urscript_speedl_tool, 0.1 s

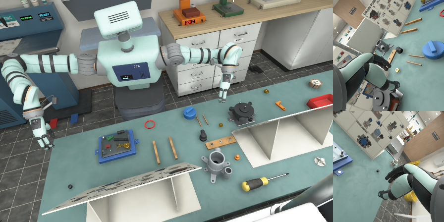R -519 584 400, 0 100 0, 25 0 -97, 35, tips 12 16 105, 18 63 105, 3 63 106. L 215 610 629, -1 100 -1, 22 1 97, 44, tips 13 -11 104, 18 -68 105, 3 -68 105. Base. Camera 738, -6 74 67, 100 8 0

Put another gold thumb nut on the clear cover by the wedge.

speedl(in_tool([0.000, 0.000, 0.000, 0.00, 0.00, 0.00]), a=5) # right
rq_move(144) # right
set_thumb([0.000, 0.000, 0.000]) # right
set_index([0.000, 0.000, 0.000]) # right
set_middle([0.000, 0.000, 0.000]) # right
speedl(in_tool([-0.178, 0.140, 0.008, -0.04, -0.02, -0.50]), a=5) # left
rq_move(115) # left
set_thumb([0.000, 0.000, 0.000]) # left
set_index([0.000, 0.000, 0.000]) # left
set_middle([0.000, 0.000, 0.000]) # left
set_base([0.000, 0.000, 0.00])
